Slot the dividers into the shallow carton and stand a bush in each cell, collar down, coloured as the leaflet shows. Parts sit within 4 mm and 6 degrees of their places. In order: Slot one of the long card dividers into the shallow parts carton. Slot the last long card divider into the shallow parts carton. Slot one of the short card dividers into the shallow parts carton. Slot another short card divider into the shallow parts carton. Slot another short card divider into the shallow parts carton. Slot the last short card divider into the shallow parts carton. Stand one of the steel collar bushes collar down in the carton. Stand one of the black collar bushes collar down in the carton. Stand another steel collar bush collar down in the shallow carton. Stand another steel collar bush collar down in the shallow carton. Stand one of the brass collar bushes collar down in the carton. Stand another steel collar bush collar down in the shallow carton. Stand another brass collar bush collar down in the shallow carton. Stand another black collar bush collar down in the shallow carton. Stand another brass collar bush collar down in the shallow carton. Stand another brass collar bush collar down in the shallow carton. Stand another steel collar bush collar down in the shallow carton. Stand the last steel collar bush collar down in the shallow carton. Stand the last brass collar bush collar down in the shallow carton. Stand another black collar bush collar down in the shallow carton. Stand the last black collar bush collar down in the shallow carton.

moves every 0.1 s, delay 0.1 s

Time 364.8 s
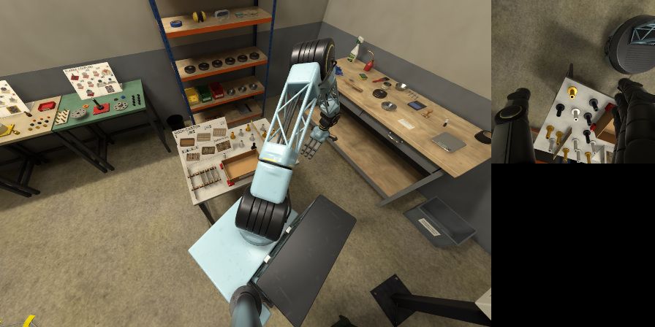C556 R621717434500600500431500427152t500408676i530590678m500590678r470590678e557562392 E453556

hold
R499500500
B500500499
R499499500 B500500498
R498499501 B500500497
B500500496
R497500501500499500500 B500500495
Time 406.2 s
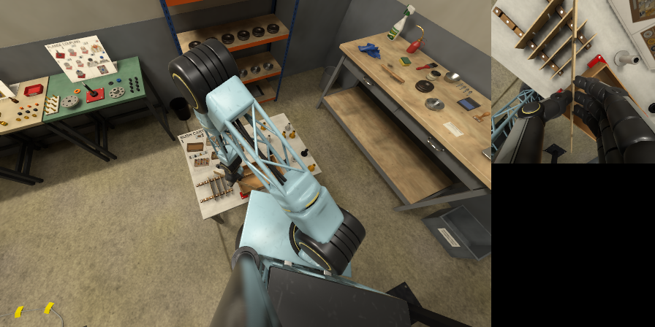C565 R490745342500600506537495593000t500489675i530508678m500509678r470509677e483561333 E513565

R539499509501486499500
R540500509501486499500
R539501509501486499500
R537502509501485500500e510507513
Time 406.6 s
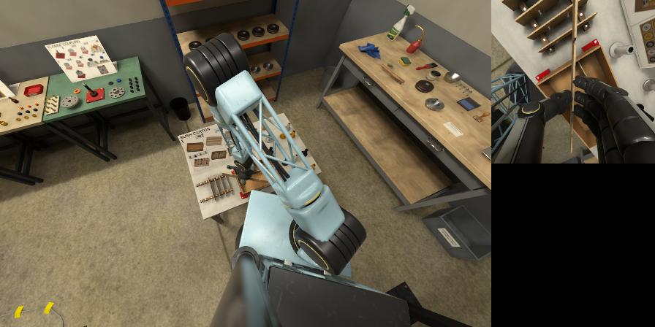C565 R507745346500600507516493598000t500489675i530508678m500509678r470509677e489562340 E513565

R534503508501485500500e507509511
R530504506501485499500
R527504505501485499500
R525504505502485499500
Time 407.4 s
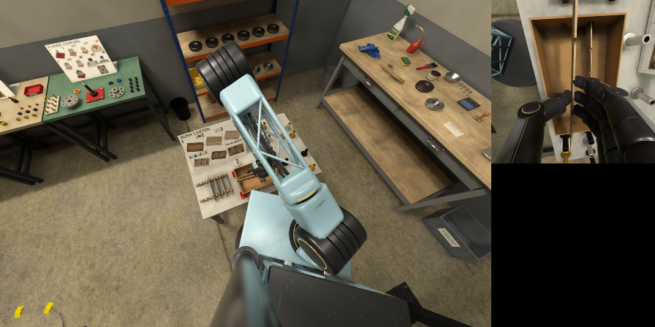C565 R528749350497600509471490595000t500489675i530508678m500509678r470509677e490571346 E513565

R506505501501493500500
hold
R500501500500499500500
R500500500
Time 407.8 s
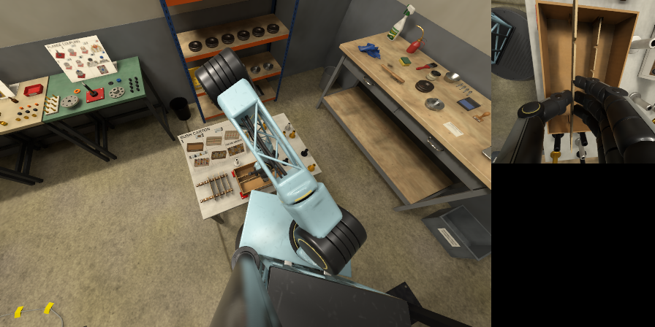C565 R530750351496599510464489593000t500489675i530508678m500509678r470509677e490574347 E513565

hold
hold
hold
R501504500499500500500
R501509501498501500500e502508506
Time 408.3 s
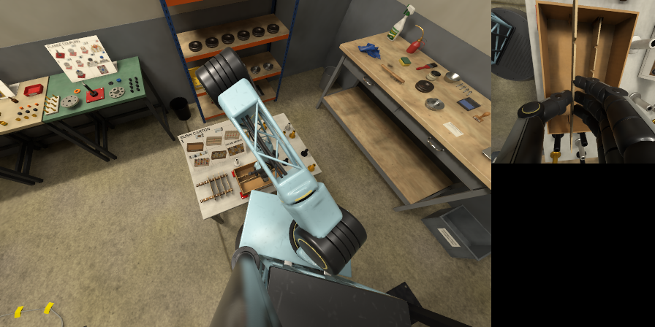C565 R530751351496599509464490593000t500489675i530508678m500509678r470509677e490574348 E513565

R501507501e500507504
Re500502501
hold
hold
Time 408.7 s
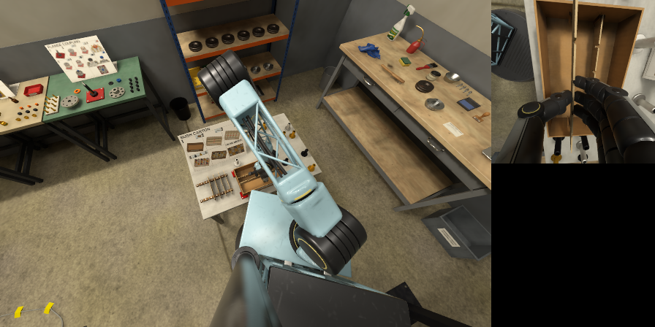C565 R530753351496600508465491593000t500489675i530508678m500509678r470509677e490576349 E513565

R501502500
R500504500
R501506500
R501507500
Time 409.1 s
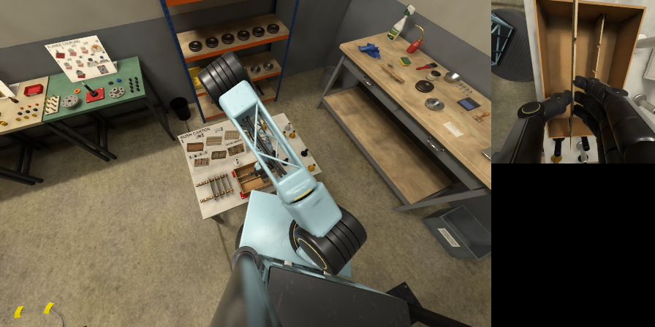C565 R530754351496600508465491593000t500489675i530508678m500509678r470509677e490578349 E513565

R501508499
R501508498
R500508499
R500507500
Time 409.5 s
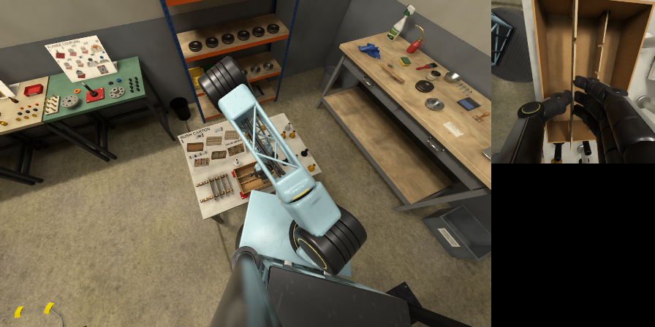C565 R530758351496600508465491593000t500489675i530508678m500509678r470509677e489582350 E513565

R500505500
R501504500
hold
R500501501500501500500t500524487m500483492r500486493
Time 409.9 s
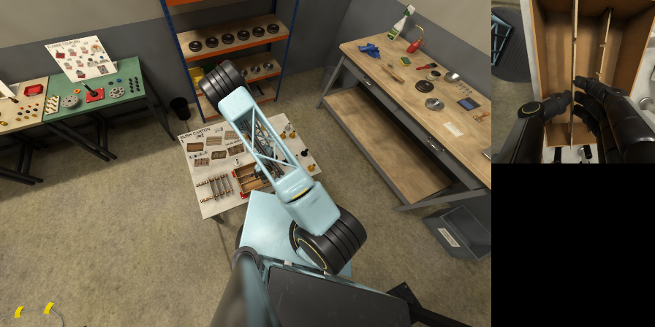C565 R530760351496600508465491593000t500489675i530508678m500509678r470509677e488584351 E513565

hold
hold
R500502499
R500504498
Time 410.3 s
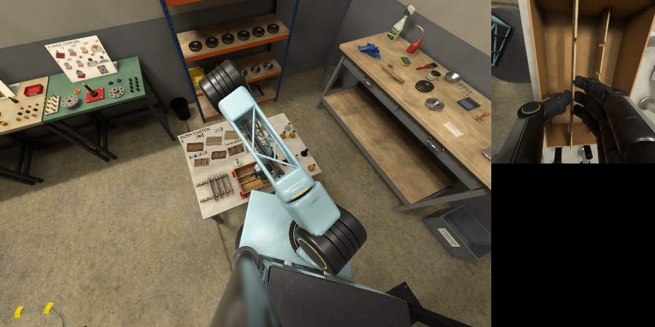C565 R530760351496600508466491594000t500489675i530508678m500508678r470509677e488584351 E513565

R500507499
R500508500
R500509500
R500509501
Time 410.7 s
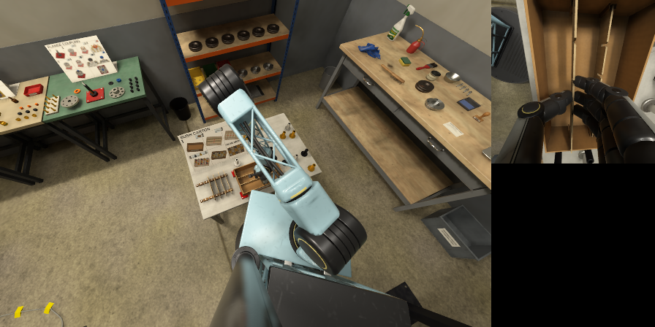C565 R530763351497600508466491594000t500489675i530508678m500508678r470509677e487588352 E513565

R500509501
R501508501499500500500
R501508500498500499500
R501508500498500499500
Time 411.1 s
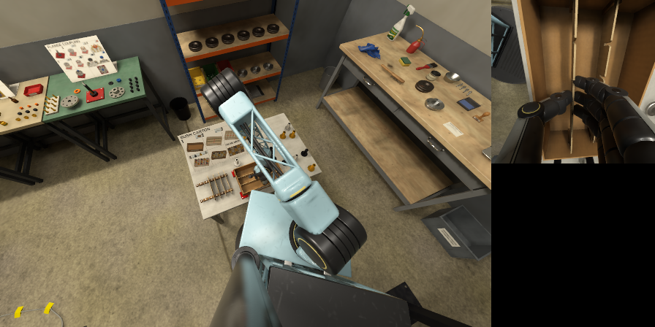C565 R530767351497600507466493594000t500489675i530508678m500508678r470509677e488591353 E513565

R500509500498500499500e501507503
R500509500498500499500
R500507500
R500504500499500500500
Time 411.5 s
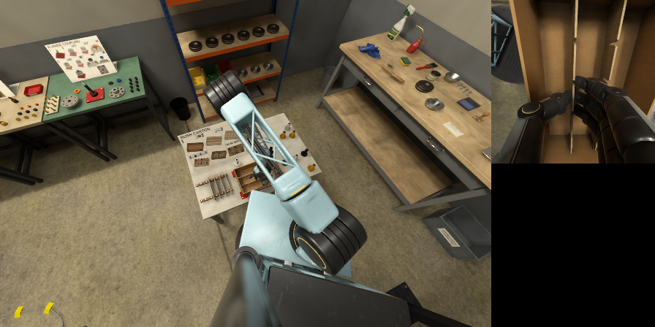C565 R530771351498600504466496594000t500489675i530508678m500508678r470509677e489594355 E513565

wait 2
Rt500518491i500488495m500487494r500490495
Rt500506497i500496498m500496498r500496498
Rt500499500i500501500m500501500r500501500
hold
Ri500501500m500501500r500501500
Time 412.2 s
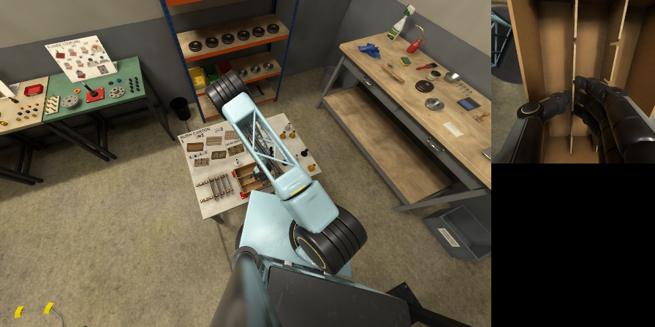C565 R530771351498600503466496594000t500487675i530510679m500510678r470511677e490594355 E513565

Rt500499500i500501500
Rt500497500i500503500m500503500r500503500
Rt500494500i500508500m500507500r500506500
Rt500493500r500506501
Rt500496500i500505500
Rm500501500r500501500
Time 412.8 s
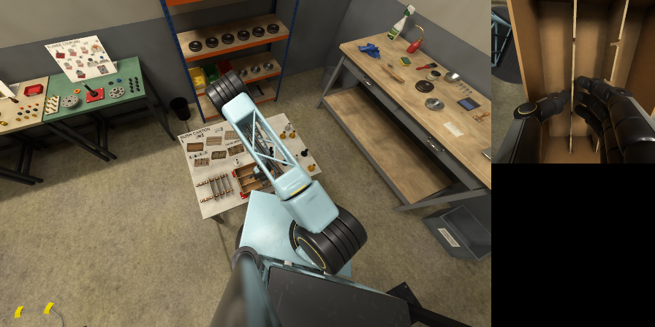C565 R530771351498600503466496594012t500481676i530517678m500516678r470516678e490594355 E513565

R501500500
hold
hold
hold
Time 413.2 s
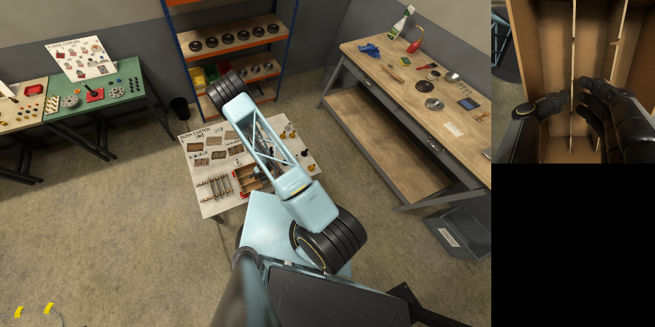C565 R530771351498600503466496594013t500481675i530517678m500517678r470517678e490594355 E513565

R500491500t500499501
R500482500
R500473499
R501469498t500501500e506467492
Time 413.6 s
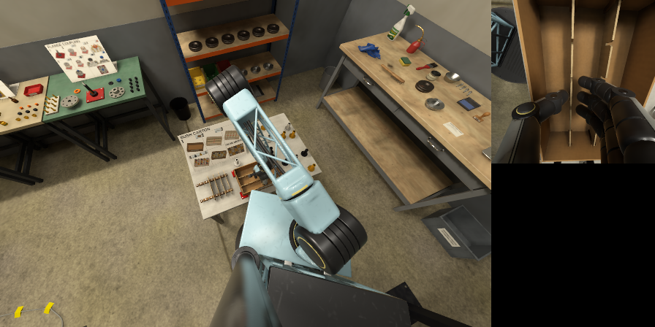C565 R530765351498600504466496594014t500480676i530517678m500517678r470517678e492587354 E513565

R500467500e508464491
R500469500e513464493
R501476500
R501484500
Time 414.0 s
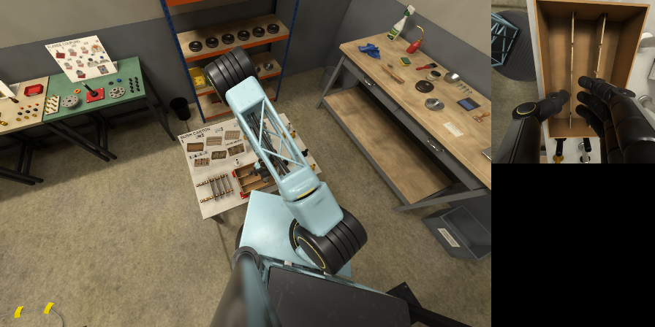C565 R530752351498600504466496594013t500481676i530517678m500517678r470517678e496573351 E513565

R500492499
hold
hold
hold
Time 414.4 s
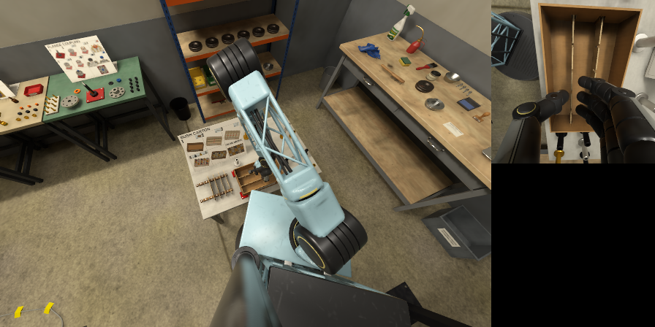C565 R530750351498600504466496594013t500481676i530517678m500517678r470517678e497570350 E513565

Rt500496501i500505502m500504501r500506502
Rt500479506i500530506m500521505r500522506
Rt500457507i500559503m500547506r500573500
Rt500438501i500584488m500563500r500584490
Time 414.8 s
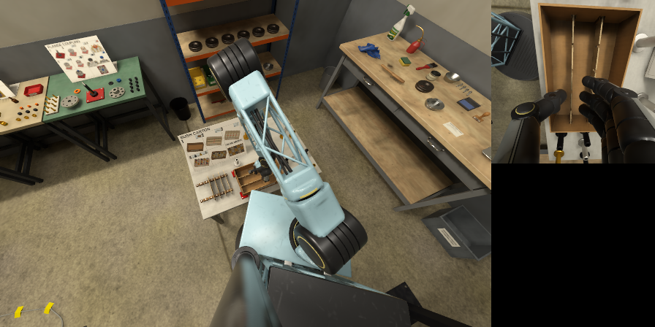C565 R530750351498600503466496594048t500465681i530544685m500536683r470541684e497570350 E513565

Rt500443495i500571481m500553495r500580476
R500500500i500543482m500533493r500539482
Ri500519488r500517489
Rt500492496i500510492r500506495
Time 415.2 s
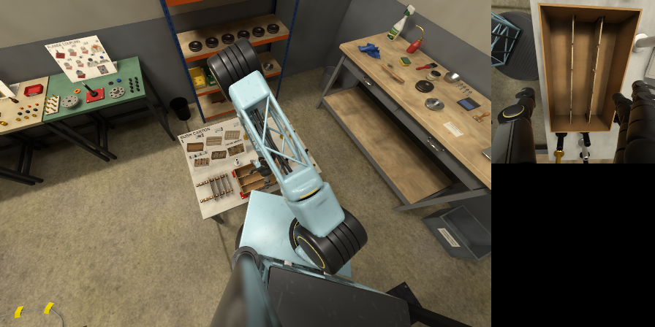C565 R530750351498600503466496594152t500411678i530613667m500589679r470613666e497570350 E513565

Rt500496498i500512490r500508493
R498498500500498500500t500501499m500497500r500511491
R495495499500495500500t500505500m500493500
R491494498500491500500t500509500m500490500
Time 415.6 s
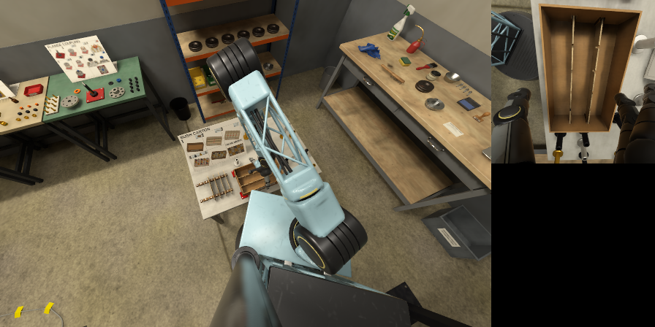C565 R529749351498600503463496593152t500411676i530624657m500587679r470621660e497569349 E513565

R488496497500488500500t500511499m500490499
R485498497500486500500t500510499m500490499
R482498497500486500500t500508499m500490499
R478498496500486500500t500507500m500489500
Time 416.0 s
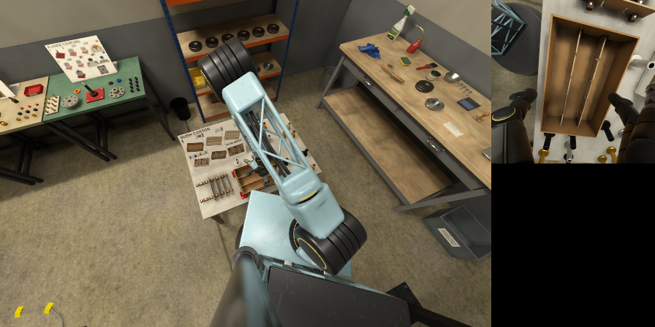C565 R523748349497600503445496584127t500423676i530624657m500573678r470624658e491568345 E513565

R475499495501486501500t500506500m500489500e478499482
R473500495501486501500t500507500m500489501e478500481
R472499495500486500500t500507499m500488500e481498482
R471499495500486500500t500508499m500488500
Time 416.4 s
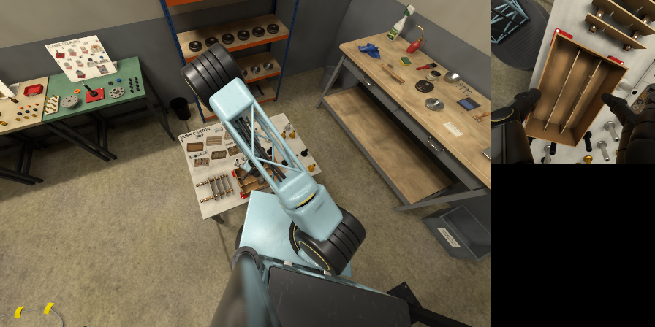C565 R512747348496600503429495570107t500430676i530625657m500560678r470624658e483567337 E513565

R469499494500486501500t500508500m500488500
R466500493500486501500t500509500m500489500
R464500494500486500500t500509500m500489500
R463501494500486500500t500510500m500488500
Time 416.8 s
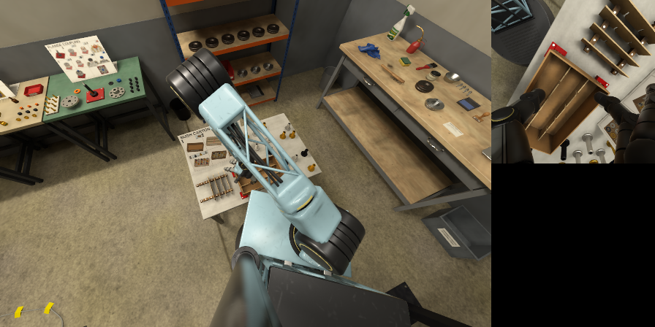C565 R497747345495600502416495553084t500439676i530625657m500546678r470624658e477565331 E513565

R462503493500486500500t500510500m500488500e486500484
R464504493500486501500t500509500m500488500e486502485
R464504493500486501500t500510500m500488500e490502489
R466504494501486501500t500510500m500488500e494501493
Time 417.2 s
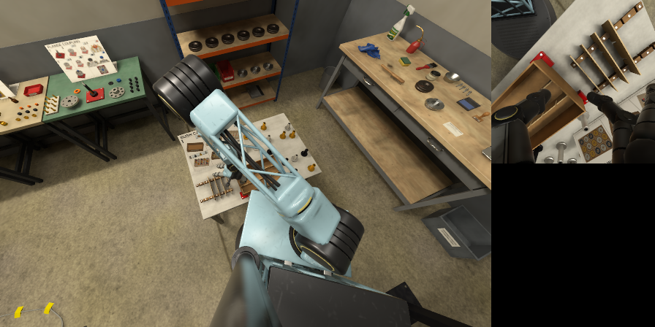C565 R481749342495600501406495535060t500449676i530625657m500533678r470624658e473566326 E513565

R465505494501486501500t500512500m500488500e495502496
R466505494500486500500t500512500m500489500e497503499
R467505494500486500500t500512500m500495500e500503503
R468505495500486501500t500512500m500495500e504504509
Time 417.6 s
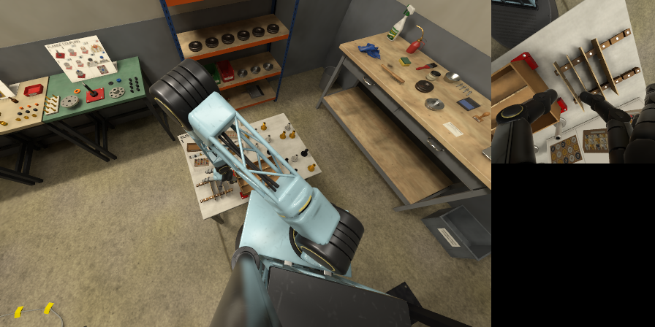C565 R466751340494600500401495514035t500462676i530625657m500520678r470624658e472567325 E513565

R470505496500486501500t500512500
R472506496500486501500t500512500m500498500
R474507495500486501500
R476508496500486501500t500506498i500498502m500489496r500499501
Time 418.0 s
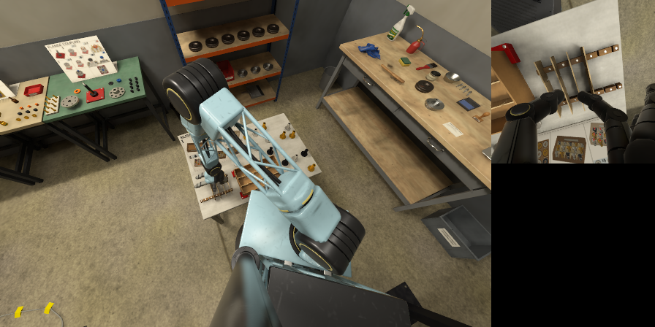C565 R454754337494600499400494492020t500475676i530625657m500518678r470624658e477571334 E513565

R478508497500486501500t500501500i500501500m500499500r500501499
R481509498500486501500t500503500m500501500
R484511498500486501500t500503499i500499501m500498499r500500499
R488513498500488501500t500511496i500495504m500485493r500497503e506519515
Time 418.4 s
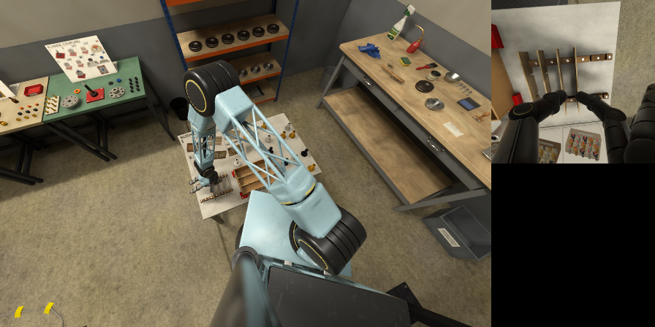C565 R445758336494600498404494471014t500478675i530624657m500515677r470623658e483578344 E513565

R493514499500492501500t500501500i500500499m500502501r500502498e502517509
R497511500t500501500i500502498m500501501r500503497e498511503
R498504500500499500500t500497502i500503497m500511504r500504496e497504499
Rm500506502r500502498
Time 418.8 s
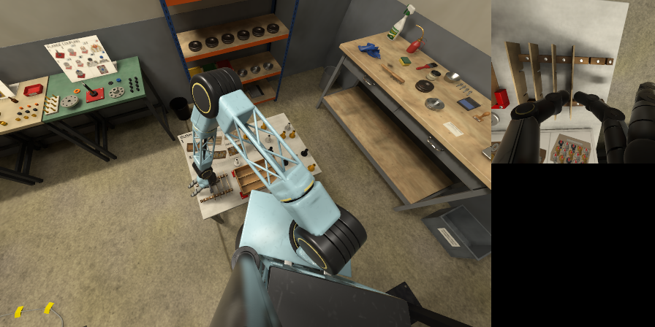C565 R443763336494600498407493464008t500481675i530619662m500513677r470624658e483584347 E513565

R501500500i500503497
Ri500507494
hold
R500503500
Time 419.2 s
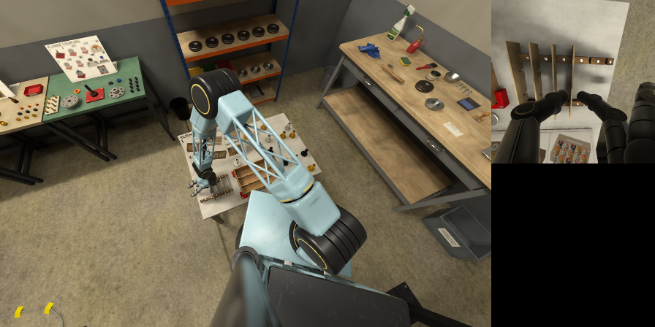C565 R443763336494600498407493464014t500480675i530622660m500517678r470625657e483583346 E513565

R500508500i500503497
R500514499
R500518499
R501517499
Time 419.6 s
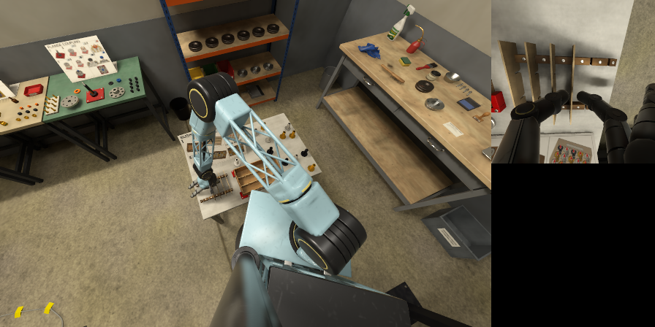C565 R443768336494600497407493464014t500480675i530624657m500517678r470625657e479588345 E513565

R501513500500500501500
R500507501
hold
hold
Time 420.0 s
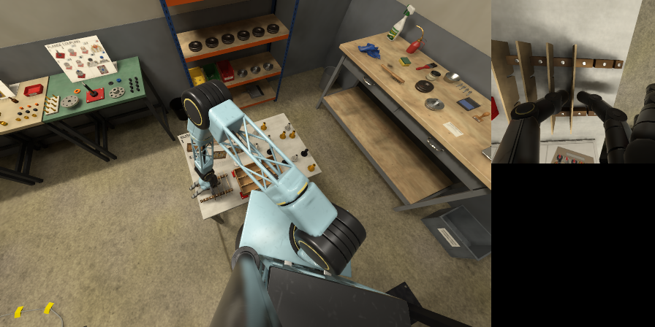C565 R443772336493600497407492464014t500480675i530625657m500517678r470625657e476591343 E513565

hold
Rt500502500m500497500
Rt500504500m500495500
hold
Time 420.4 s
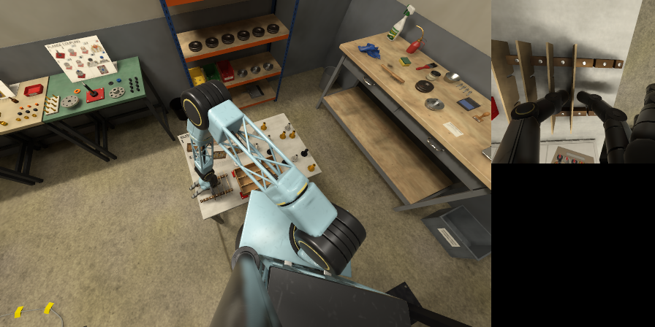C565 R443772336493600497407492464011t500481675i530625657m500515678r470625657e476590342 E513565

Rt500504501m500495500
Rt500504501m500495500
Rt500504500m500495500
Rt500505500m500496500
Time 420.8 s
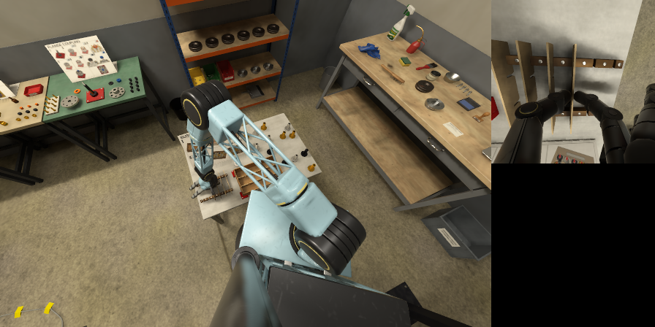C565 R443772336493600497407492464001t500485676i530625657m500510678r470625657e475590342 E513565

Rt500501499m500498499
Rt500511495i500496503m500483492r500496503
Rt500520490i500493506m500469482r500493506
Rt500527485i500493506m500460474r500493506
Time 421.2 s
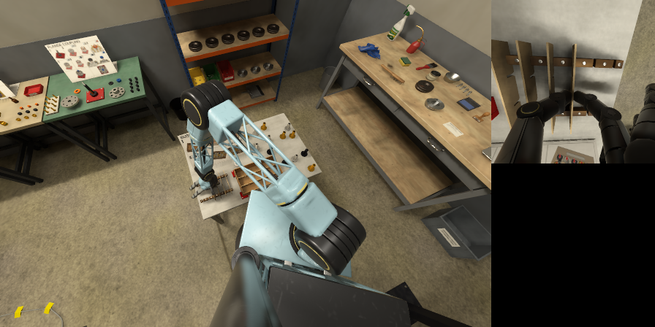C565 R443772336493600497407492464000t500487675i530622659m500508678r470622659e476590342 E513565

Ri500492506r500492506
Ri500492506r500492506
Ri500492506r500492506
Ri500492505r500492505
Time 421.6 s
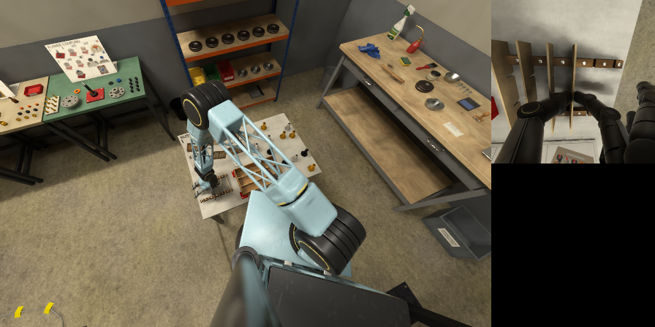C565 R443772336493600497407492464000t500488675i530612667m500508677r470612666e475590342 E513565

Ri500492505r500492505
Ri500492505r500492505
R500494500i500492505r500492505
R499485500i500492504r500492504
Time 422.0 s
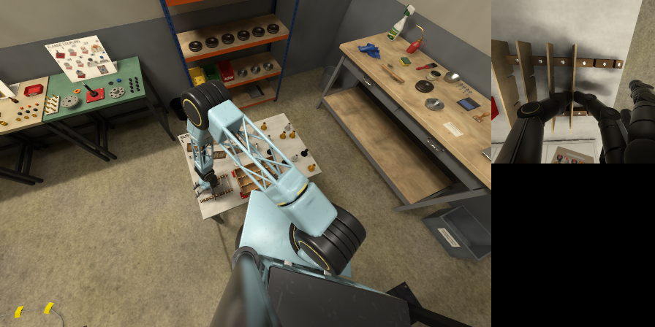C565 R443771336493600497407492464000t500488675i530603673m500508677r470603672e476590343 E513565

R499474500
R500465501
R506463503i500496501r500496501
R516467506
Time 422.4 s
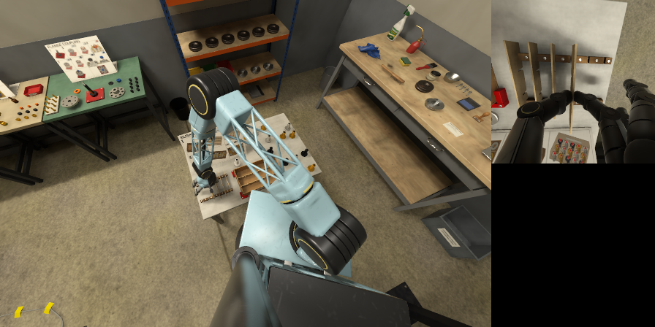C565 R443758337493600498407493464000t500488675i530597675m500508677r470597675e484579345 E513565

R525475507e527477510
R533483507e522480506
R538489508e514482500
R538492508e507484495
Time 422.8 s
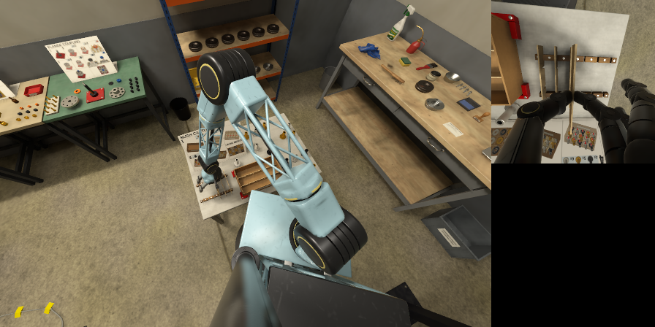C565 R456749340493600498407492464000t500488675i530594676m500508677r470594676e492569346 E513565

R538494509e509487499
R538495511e524493513
R539496512e539497524
R540496512
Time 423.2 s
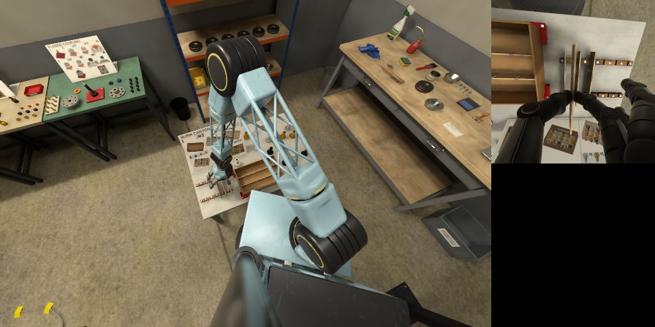C565 R472747345493600498407492464000t500488675i530594676m500508677r470594676e503565351 E513565

R538497511
R537498510
R538498510
R538498511
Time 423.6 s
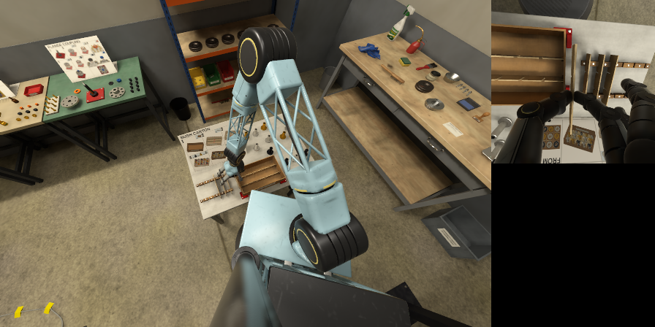C565 R489746349493600498407492464000t500488675i530594676m500508677r470594676e521564359 E513565

R538499510499500500500
R539500511
R539500512500500500500e537499508
R539500513e535499507
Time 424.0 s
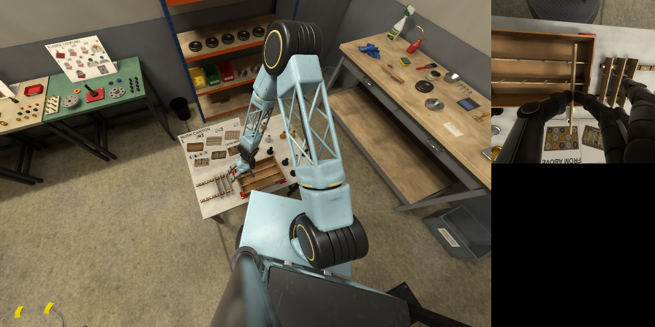C565 R505745354493600497407492464000t500488675i530594676m500508677r470594676e537564363 E513565

R539500512e532498505
R538501511e531499504
R538502510e531500503
R540502512e529500502
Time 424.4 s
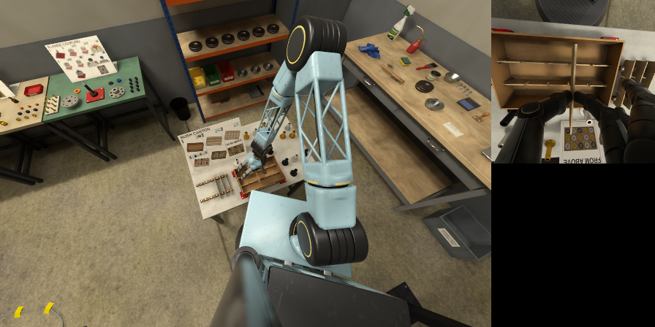C565 R522746359492600497407492464000t500488675i530594676m500508677r470594676e551563365 E513565

R540503513e526500502
R538504513e524501502
R537505512500500500500e524503501
R537506512e523504501
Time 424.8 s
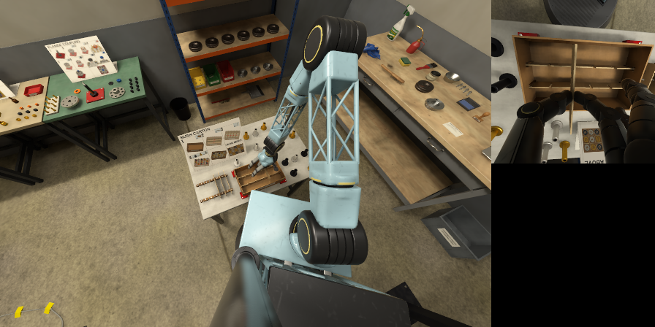C565 R538747364492600497407492464000t500488675i530594676m500508677r470594676e562564365 E513565

R531507510e520505502
R521507507e515506503
R511505502e509505502
Re504502501
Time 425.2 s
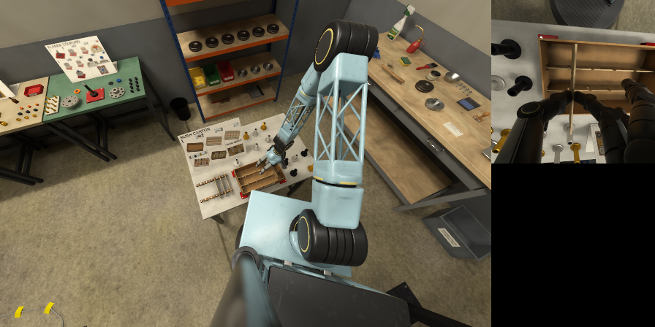C565 R548750367492600497407491464000t500488675i530594676m500508677r470594676e569567366 E513565

R501500500
hold
Rt500525487m500461474
R500502500500500501500
R500504499
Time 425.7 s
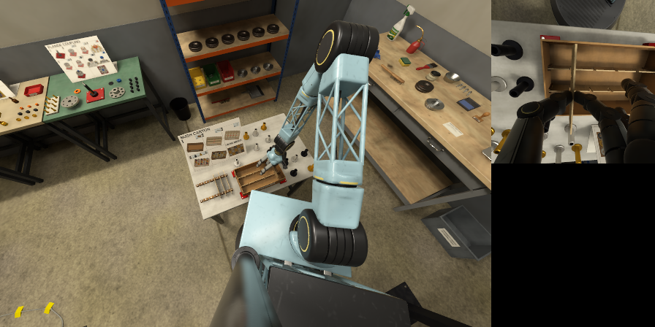C565 R548751367492600497407492464000t500488675i530594676m500508677r470594676e570567367 E513565

R501506498500500502500
R501506498500500502500
R502505498500500502500
hold
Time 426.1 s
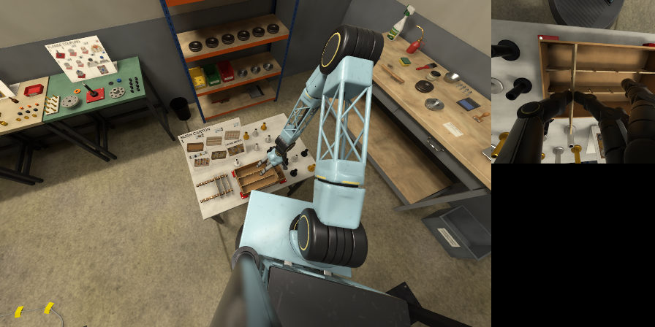C565 R549753366490599497407489464000t500488675i530594676m500508677r470594676e576571367 E513565

hold
hold
hold
R501500499
